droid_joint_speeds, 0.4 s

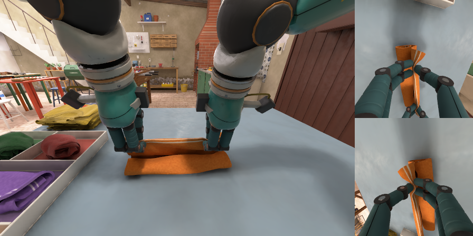R joints 99 47 -98 116 -117 68 99, 459 -80 76, 39 0 -92, -92 1 -39, 0, tips 0 -8 144, 12 8 145, -12 7 145. L joints 110 48 -108 121 -114 61 104, 437 88 91, 39 0 -92, 92 -1 39, 1, tips 0 9 145, 12 -9 146, -12 -9 146. Torso joints 481. Base. Head 0 24. Camera 200 0 250, 91 0 -41, 0 -100 0

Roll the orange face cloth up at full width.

[-0.01, 0.00, -0.01, 0.07, -0.11, 0.03, 0.10, 1.00, 0.000, 0.000, 0.000, 0.000, 0.000, 0.000, 0.000, 0.000, 0.000, -0.01, -0.01, -0.01, 0.08, -0.13, 0.05, 0.13, 1.00, 0.000, 0.000, 0.000, 0.000, 0.000, 0.000, 0.000, 0.000, 0.000, 0.000, 0.000, 0.000, 0.000, 0.00, 0.00]
